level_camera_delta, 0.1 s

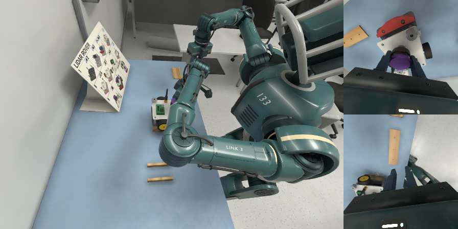R 178 475 746, 0 100 0, 89 0 46, 24. L 87 527 521, -22 97 13, -51 0 -86, 50. Base. Camera 675, 9 75 65, 99 -12 0

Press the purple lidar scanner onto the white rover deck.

R500500500 L500497500500500499490 B500500500
